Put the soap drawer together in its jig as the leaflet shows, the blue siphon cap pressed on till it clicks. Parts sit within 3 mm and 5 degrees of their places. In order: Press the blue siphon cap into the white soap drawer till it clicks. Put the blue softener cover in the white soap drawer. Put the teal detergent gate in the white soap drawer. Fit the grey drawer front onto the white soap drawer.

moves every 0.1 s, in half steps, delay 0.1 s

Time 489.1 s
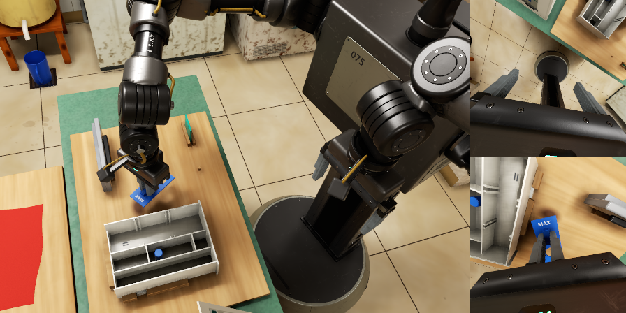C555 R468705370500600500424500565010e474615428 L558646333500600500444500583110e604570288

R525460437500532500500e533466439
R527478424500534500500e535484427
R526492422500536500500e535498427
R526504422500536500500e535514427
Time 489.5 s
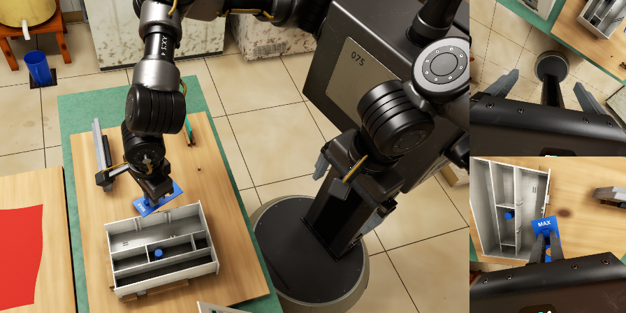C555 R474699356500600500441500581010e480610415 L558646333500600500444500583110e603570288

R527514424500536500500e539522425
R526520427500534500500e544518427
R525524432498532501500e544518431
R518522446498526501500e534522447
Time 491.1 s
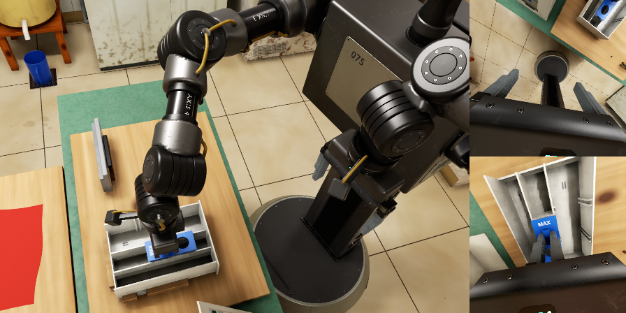C555 R480709337500600500471500596010e492620394 L558646333500600500444500583110e603570288

R500508500
R500506500
hold
hold
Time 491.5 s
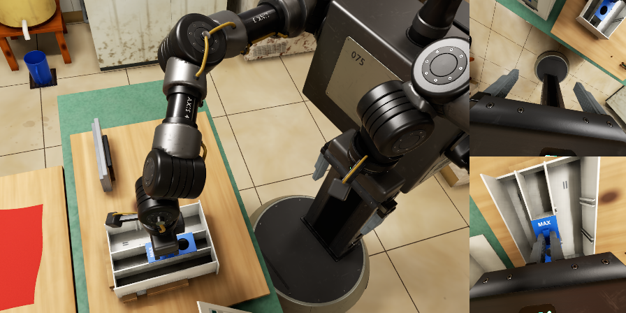C555 R480710337500600500471500596010e492621394 L558646333500600500444500583110e603570288

R500502500500500500515
R500502500500500500512
hold
hold
hold
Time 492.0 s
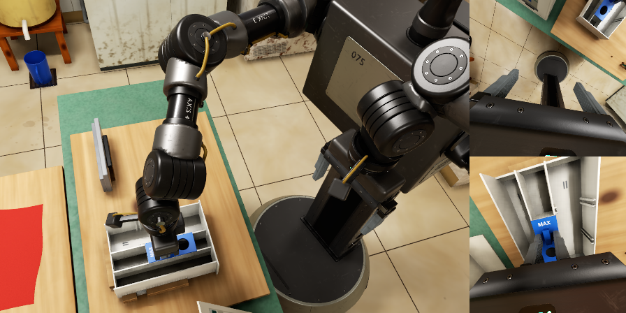C555 R480710337500600500471500596022e492621394 L558646333500600500444500583110e603570288

hold
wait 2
R501484502500502500500
R502468508500504500500
R503462530500516500500
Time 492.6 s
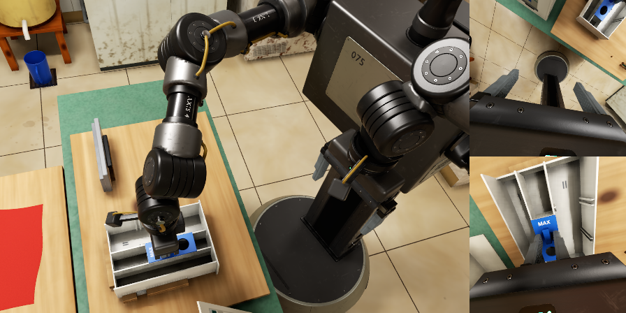C555 R480707337500600500472500596022e492619395 L558646333500600500444500583110e603570288

R506468557500530500509
R508478585500544500500e446472585
R509484605500552500500e446464598
R511490613499556498500e449468605
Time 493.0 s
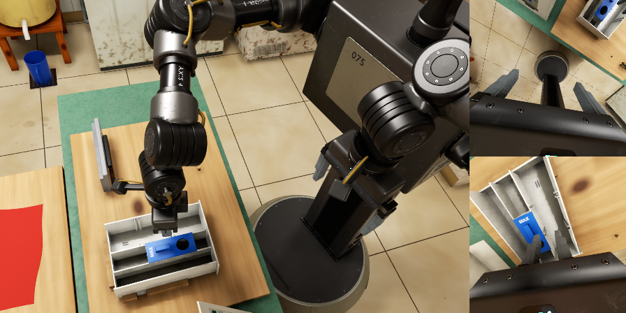C555 R482702352499600500499500600031e482613410 L558646333500600500444500583110e604570288

R512494615501556497500e454482605
R513498614501556497500e464482600
R513500614502558499500e470484597
R513502614502558499500e473490600
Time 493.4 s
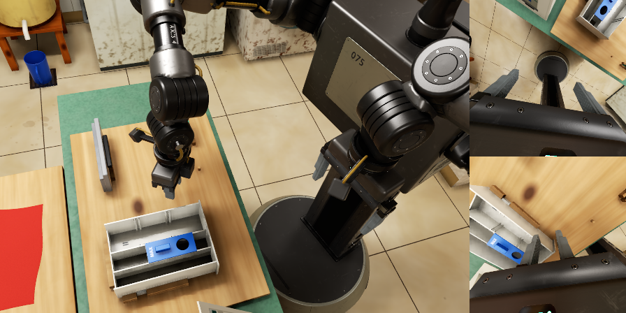C555 R484702375500600499538501593031e474609431 L558646333500600500444500583110e604570288

R512504615501556497500
R512504615501556497500
R511506613502556499500
R513508612502558499500
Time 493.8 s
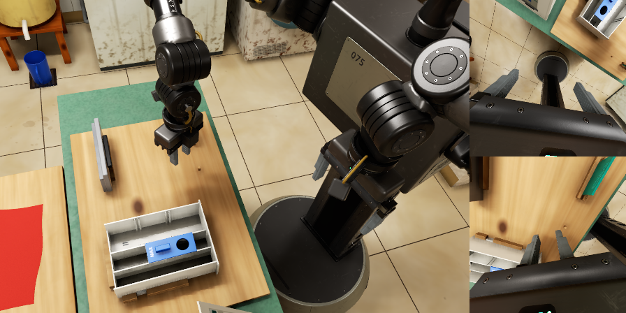C555 R487703400500600499574501567031e470610452 L558646333500600500444500583110e604570288

R513510612502556499500
R513510607502554499500e504512598
R511512599502548499500e508510594
R508512574500538500500e509510573
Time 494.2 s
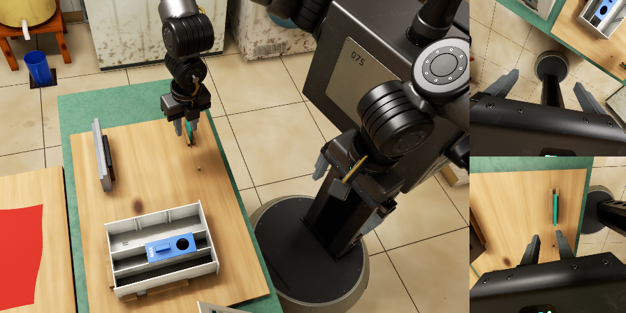C555 R488704419500600500592500540031e470613472 L558646333500600500444500583110e604570288

R505512551500526500500
R503506523502512499500
R502502508502504499500
hold
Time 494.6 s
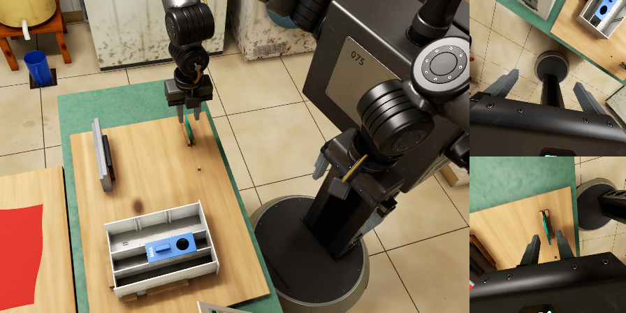C555 R489706426500600500596500528031e471614479 L558646333500600500444500583110e604570288

hold
hold
R500516500
R499530498
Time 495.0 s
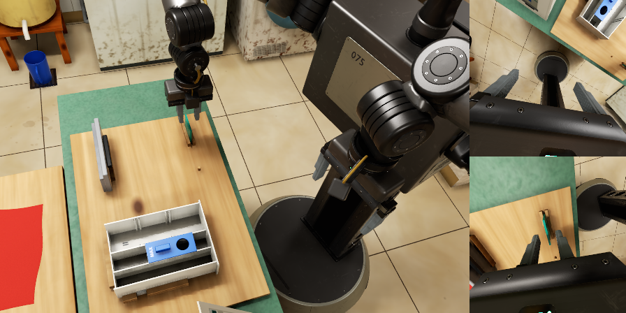C555 R489707426500600500596500529031e471615479 L558646333500600500444500583110e604570288

R499536498
R497530499500500500485
R498520501
R500512500
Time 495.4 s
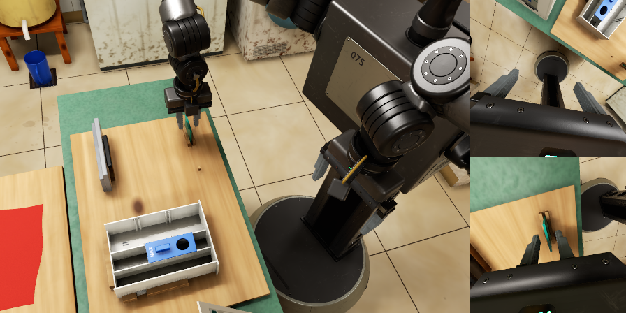C555 R489713426500600500596500529025e470619478 L558646333500600500444500583110e604570288

hold
hold
hold
R500500500500500500483
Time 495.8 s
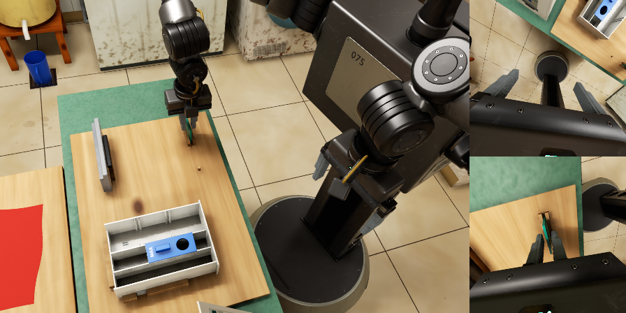C555 R489714426500600500596500529016e470620477 L558646333500600500444500583110e604570288

hold
hold
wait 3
R501484502
R500468500
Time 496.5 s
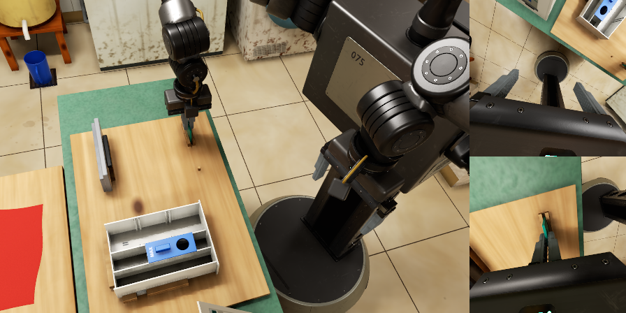C555 R489714426500600500596500529004e470619478 L558646333500600500444500583110e604570288

R501456497
R501458493
R498466474
R495476449e497472448
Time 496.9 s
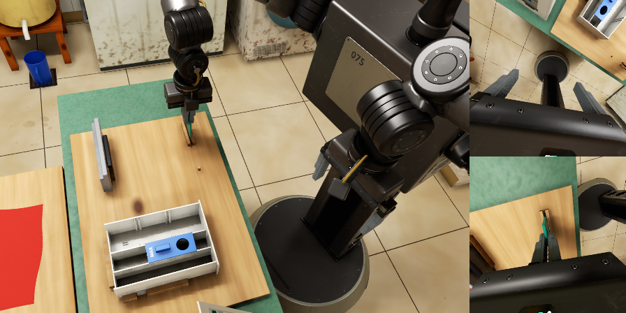C555 R489705425500600500596500529004e471614477 L558646333500600500444500583110e604570288

R493480421
R492480402
R492478393
R491480391
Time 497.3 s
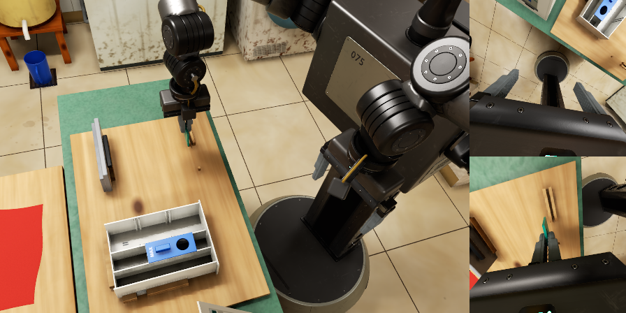C555 R487701409500600500596500529004e470609460 L558646333500600500444500583110e604570288

R491482391
R491484391e514484402
R490484389
R490486389
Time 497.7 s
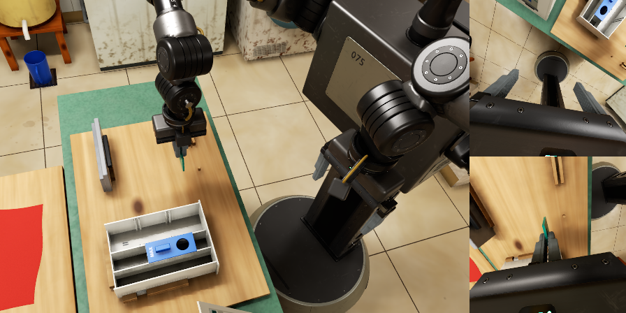C555 R485698387500600500596499529004e473606439 L558646333500600500444500583110e603569288

R492488388
R492490393
R492494397
R492500406498498501500
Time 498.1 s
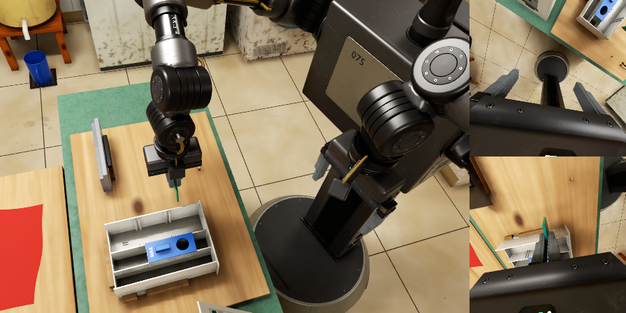C555 R484695364500600501596499529004e479607419 L558646333500600500444500583110e603570288

R492506430
R495510453
R497510479
hold
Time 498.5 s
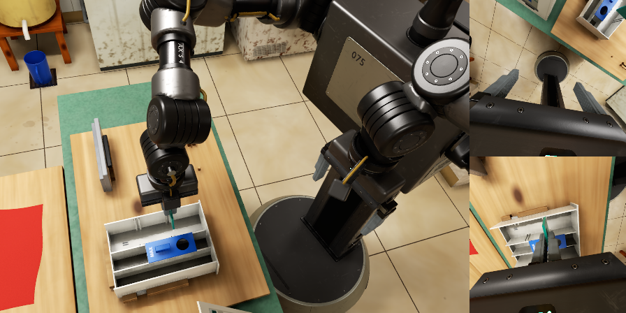C555 R483697351500600500596500530004e484609409 L558646333500600500444500583110e603570288

hold
hold
hold
R500502500500502500500
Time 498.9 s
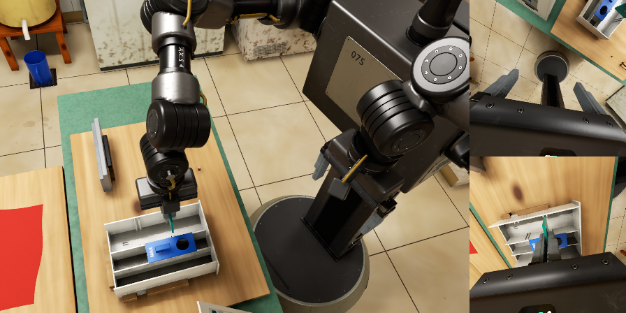C555 R483697351500600500596500530004e484609410 L558646333500600500444500583110e603570288

R501508502
R501514502
R499518503e501504497
R499520503
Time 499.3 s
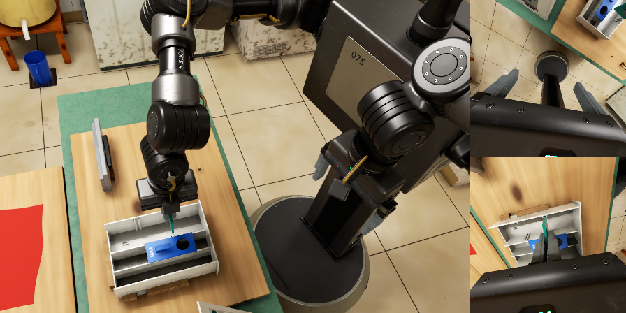C555 R483699351500600500596500529004e483611410 L558646333500600500444500583110e604570288

R499522503
R501528502
R500538500
R500542500
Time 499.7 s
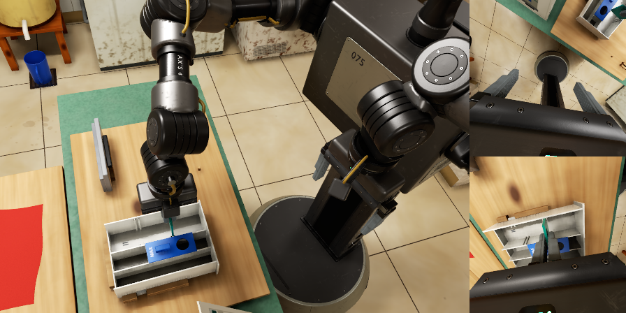C555 R483704351500600500596500529004e483614409 L558646333500600500444500583110e604570288

R500540500
R500534500
R500524500
R501514502
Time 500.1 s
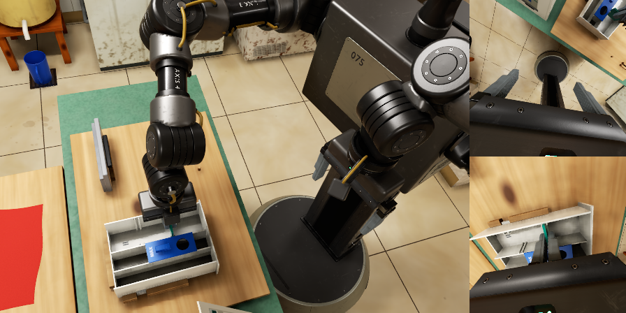C555 R482712351500600500596500529004e482619408 L558646333500600500444500583110e604570288

hold
hold
R500502500500500500514
hold
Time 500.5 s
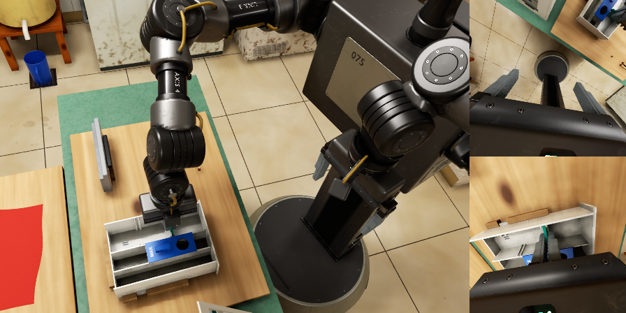C555 R483713351500600500596500529004e482619408 L558646333500600500444500583110e604570288

hold
hold
hold
hold
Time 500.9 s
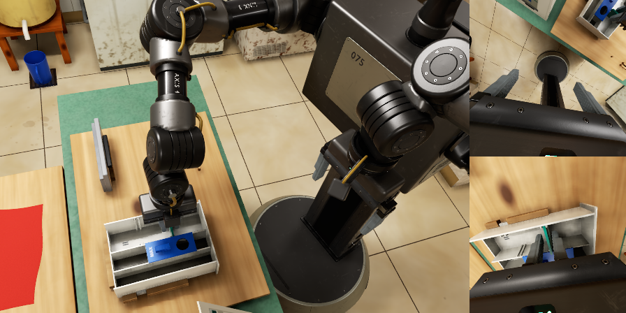C555 R483713351500600500596500529018e482620408 L558646333500600500444500583110e604570288

R500482500
R500464500
R499452503
R495452509
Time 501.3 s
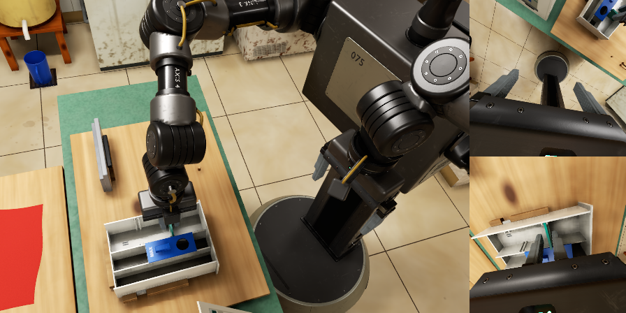C555 R482707351500600500596500529018e482616409 L558646333500600500444500583110e604570288

R478460524
R460472546502500499520
R440480568e475478562
R426484581e472478574
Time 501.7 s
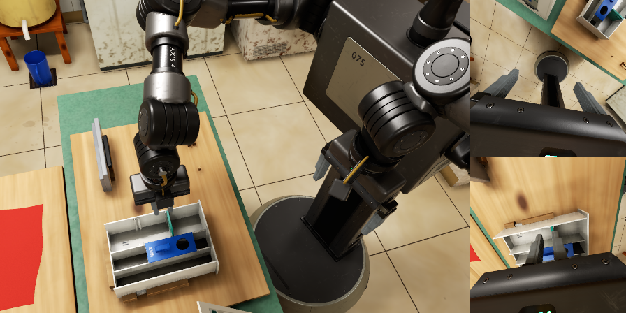C555 R475701359500600500596500529031e479611417 L558646333500600500444500583110e604570288

R422488587e471484581
R423490589e474490579
R423492589
R422494587
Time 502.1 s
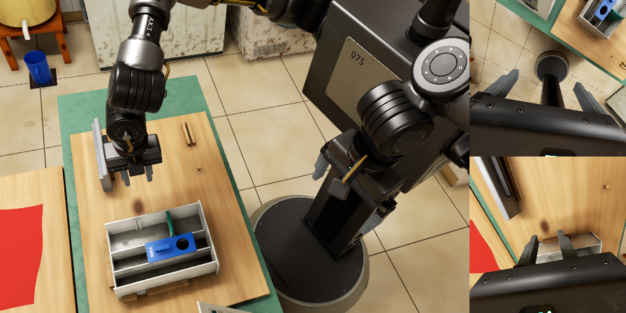C555 R460699377500600500596500529038e474609433 L558646333500600500444500583110e604570288

R422498587
R422500587
R425500584
R433502577e495498545
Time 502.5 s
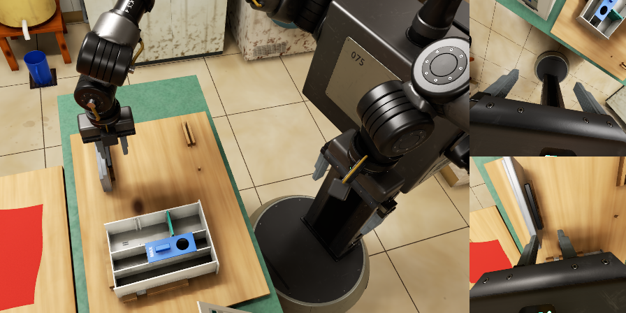C555 R444698394501600500596499529038e471609446 L558646333500600500444500583110e604570288

R449506559
R466508539
R484506517
hold
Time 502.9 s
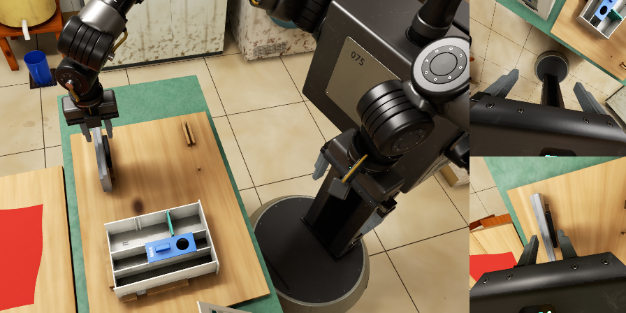C555 R436700403501600500596499529038e470610451 L558646333500600500444500583110e604570288

hold
hold
hold
R500512500498500501500
R497526499
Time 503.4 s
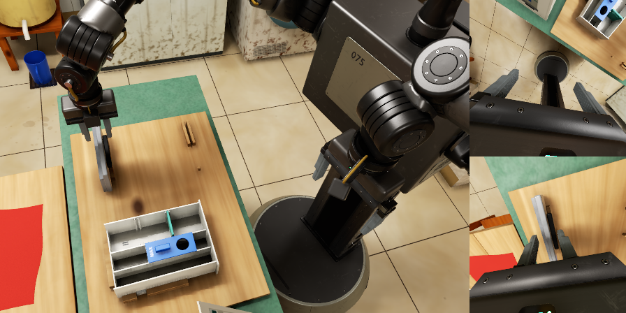C555 R436700403500600500596500529038e470610451 L558646333500600500444500583110e604570288

R498530501
R499526498500500500486
R500516500
R502510499
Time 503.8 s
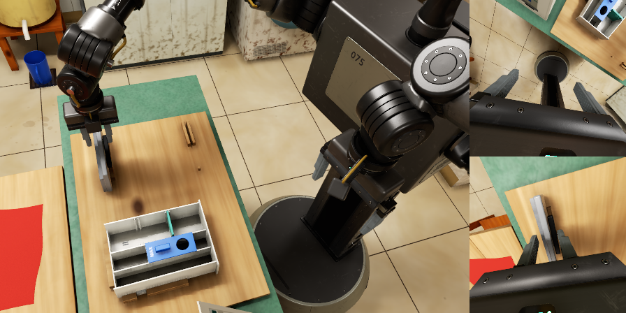C555 R435706403500600500596500529036e469614451 L558646333500600500444500583110e604570288

hold
hold
hold
R500500500500500500476
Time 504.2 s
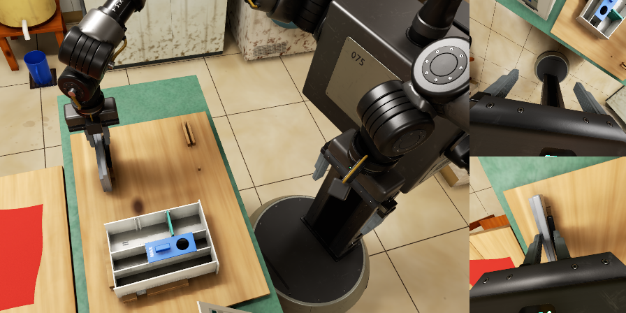C555 R436706403500600500596500529017e469614451 L558646333500600500444500583110e604570288

hold
hold
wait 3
R500482500
R502464499
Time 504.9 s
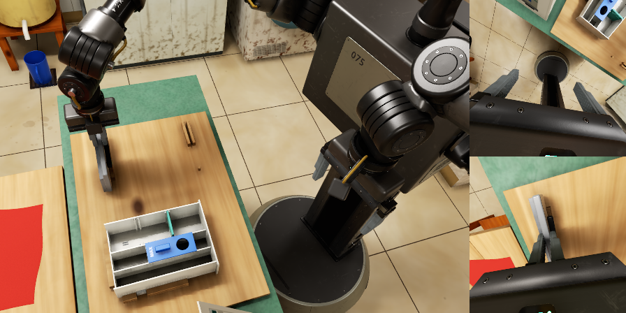C555 R436706403500600500596500529011e469614451 L558646333500600500444500583110e604570288

R513446489
R530442479
R554444460
R574452446e514462480
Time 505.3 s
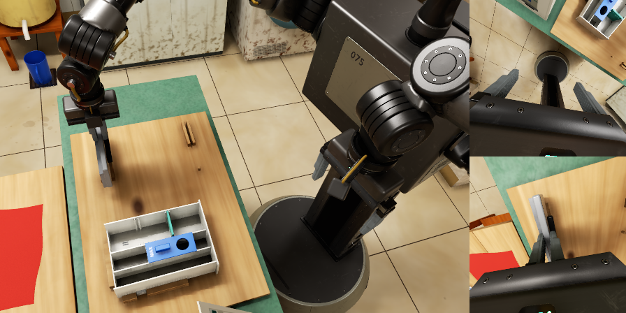C555 R439696400500600500596500529011e471607451 L558646333500600500444500583110e604570288

R586460435e515466471
R591468431e515472462
R593474430
R594480432
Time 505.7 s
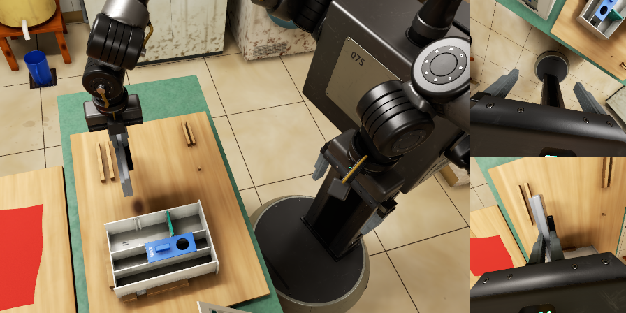C555 R456688388499600500596501529011e474601443 L558646333500600500444500583110e604570288

R594484432e524470444
R594486432e529468437
R593488430e529478432
R594492429e527492433
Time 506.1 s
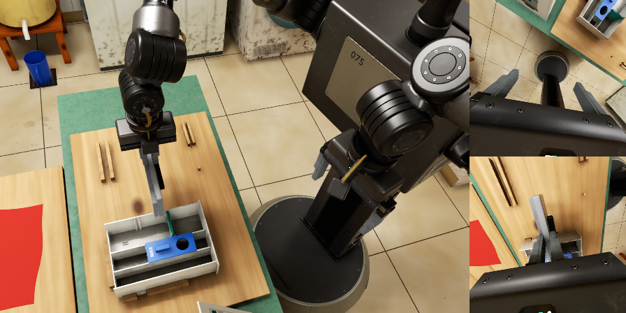C555 R478685372500600500596500529011e479596431 L558646333500600500444500583110e603570288

R594496429e529496428
R592500433e531500427
R588508434e532506429
R580514441e534510432
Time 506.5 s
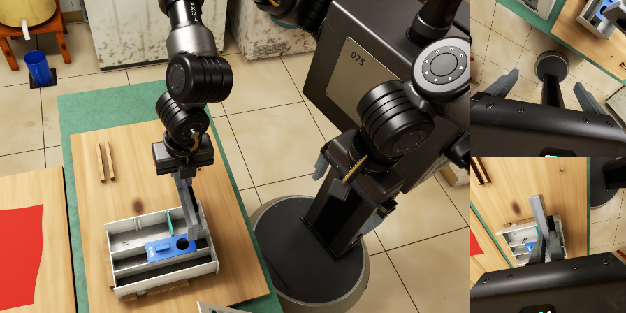C555 R494685360500600500596500529011e486596416 L558646333500600500444500583110e603570288

R558520456
R536520473
R515516490
R504506498
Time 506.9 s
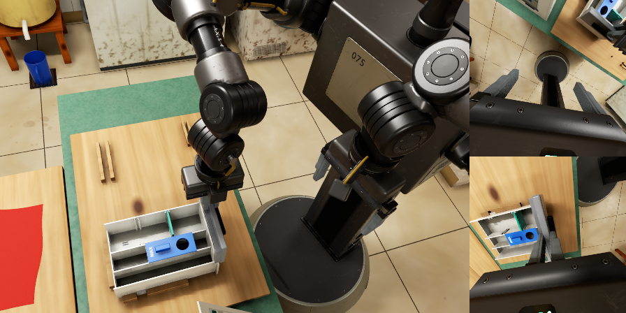C555 R505689352500600500596500529011e489599408 L559646332500600500444500583110e604570288

hold
hold
hold
R502500499
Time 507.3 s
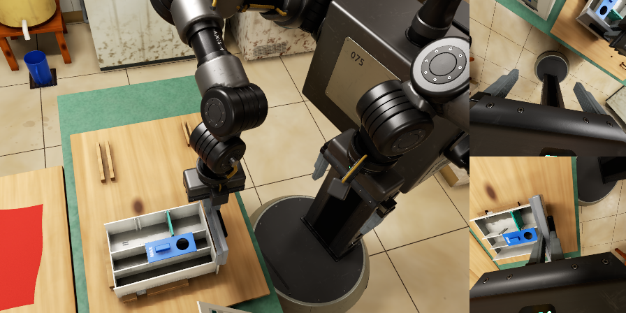C555 R505689352500600500596500529011e489599408 L558646333500600500444500583110e604570288

R502502499
R502504499
R502506499
R502510499
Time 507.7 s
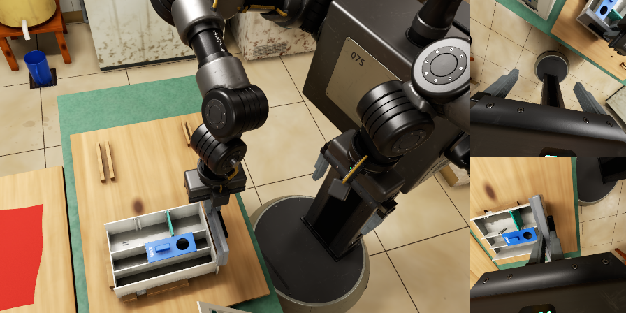C555 R505690351500600500596500529011e489600407 L558646333500600500444500583110e604570288

R500516500
R500524500
R498532501
R500540500500498500500
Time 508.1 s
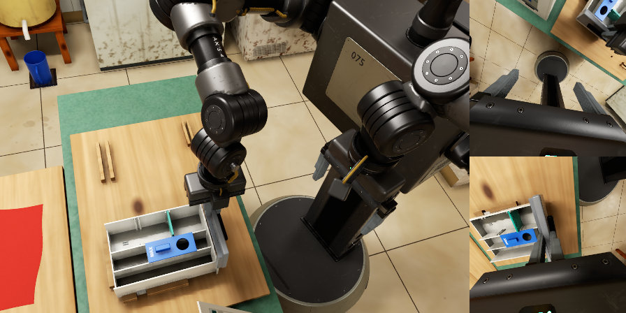C555 R505695351500600500596500529011e488603406 L558646333500600500444500583110e604570288

R500542500
R500540500
R501536502
R501528502
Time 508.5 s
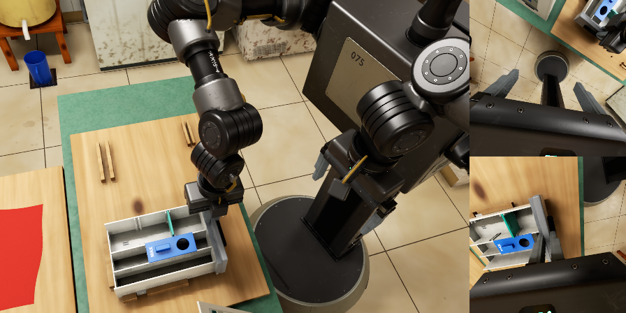C555 R505702351500600500596500529011e487609405 L558646333500600500444500583110e604570288

R500522500
hold
hold
R500502500500500500519
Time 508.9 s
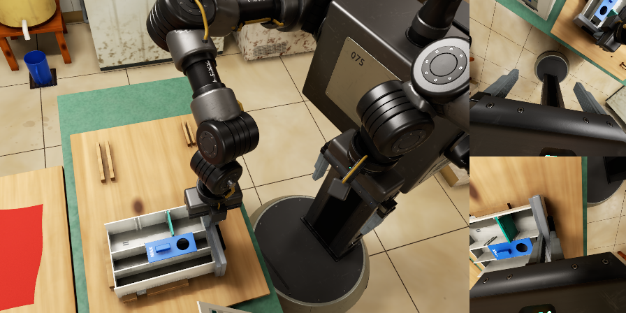C555 R505706351500600500596500529011e487611404 L558646333500600500444500583110e604570288

hold
hold
hold
hold
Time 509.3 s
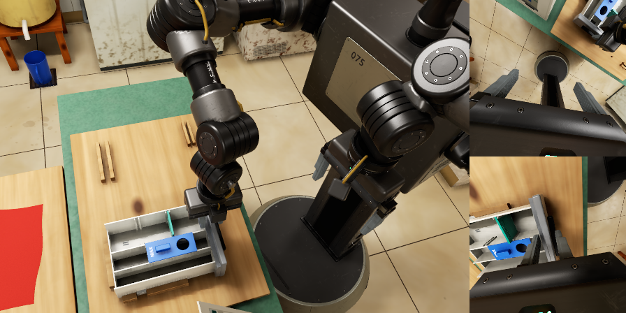C555 R505706351500600500596500529030e487611404 L558646333500600500444500583110e604570288

hold
R501484502
R501466502
R503446501e509458509
R508434503e512448512
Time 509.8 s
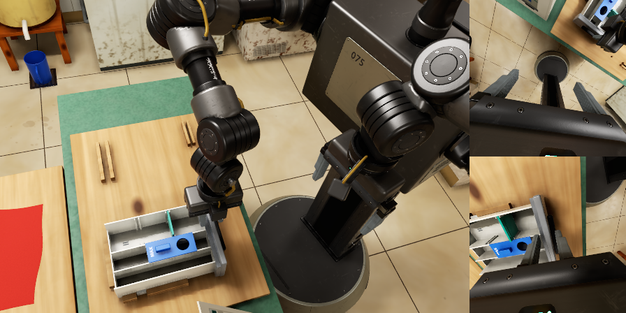C555 R506700351500600500596500529030e487607405 L558646333500600500444500583110e604570288

R516422505e516442514
R521420507500500500540
R521434506500500500540
R515454504500500500540
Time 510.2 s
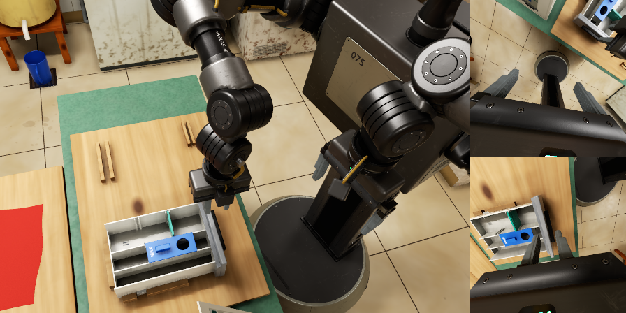C555 R509687352499600499596501529030e490596409 L558646333500600500444500583110e604570288

R508478503502500499540
R503492501502500499531
hold
hold
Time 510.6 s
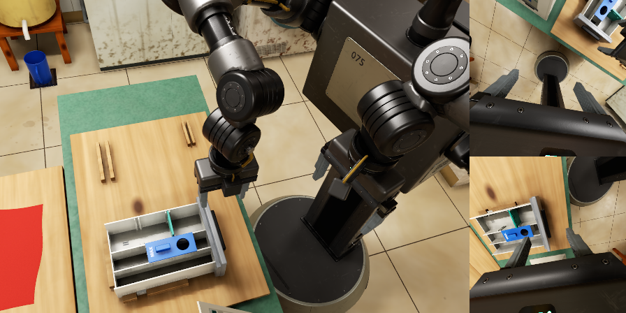C555 R510682353500600500596500529079e491594409 L558646333500600500444500583110e604570288

hold
hold
hold
hold
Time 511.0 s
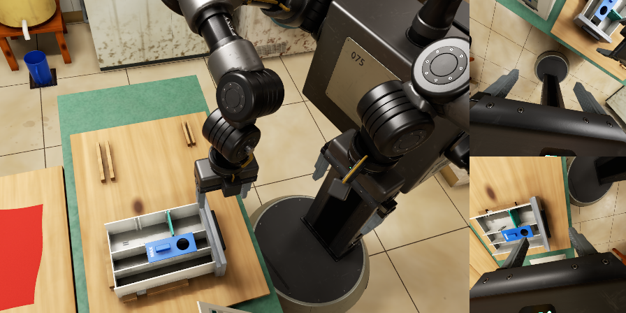C555 R510682353500600500596500529079e491594409 L558646333500600500444500583110e604570288

hold
hold
hold
hold
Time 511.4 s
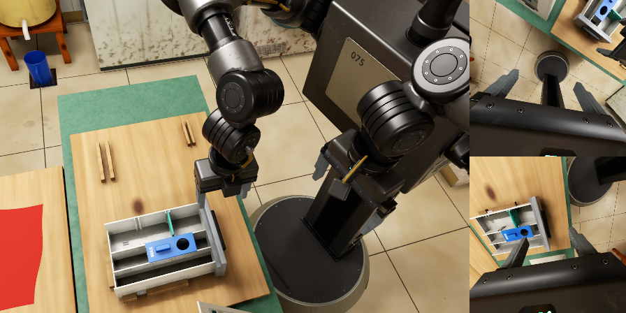C555 R510682353500600500596500529079e491594409 L558646333500600500444500583110e604570288

done
